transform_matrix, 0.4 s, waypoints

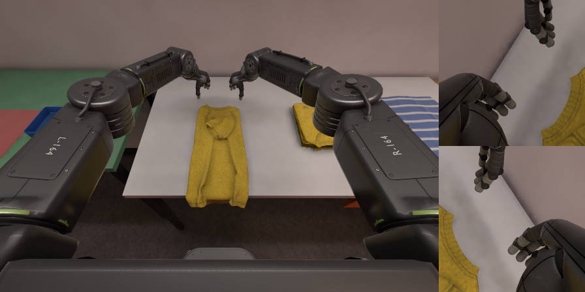R 727 -70 923, 0 0 -100, 91 42 0, 58, tips 13 4 104, 18 75 105, 3 74 105, -11 74 102, -22 73 92. L 734 70 924, 0 0 -100, -89 45 0, 58, tips 13 -4 105, 17 -75 106, 4 -74 105, -11 -75 102, -23 -76 91. Base. Head 0 54. Camera 128 0 1379, 58 0 -82, 0 -100 0
right matrix: -0.423 0.906 0.002 0.727 0.906 0.423 0.001 -0.070 0.000 0.002 -1.000 0.923; gripper: 0.058; thumb: 0.013 0.004 0.104; index: 0.018 0.075 0.105; middle: 0.003 0.074 0.105; ring: -0.011 0.074 0.102; little: -0.022 0.073 0.092
left matrix: -0.447 -0.894 0.005 0.734 -0.894 0.447 0.003 0.070 -0.005 -0.003 -1.000 0.924; gripper: 0.058; thumb: 0.013 -0.004 0.105; index: 0.017 -0.075 0.106; middle: 0.004 -0.074 0.105; ring: -0.011 -0.075 0.102; little: -0.023 -0.076 0.091
base: 0.000 0.000 0.000
head: 0.002 0.950

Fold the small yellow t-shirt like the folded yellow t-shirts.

right matrix: -0.423 0.906 0.002 0.728 0.906 0.423 0.001 -0.069 0.001 0.002 -1.000 0.846; ring: -0.011 0.075 0.102; little: -0.023 0.076 0.091
left matrix: -0.447 -0.894 0.004 0.734 -0.894 0.447 0.003 0.071 -0.005 -0.002 -1.000 0.845; ring: -0.011 -0.076 0.102; little: -0.023 -0.076 0.092
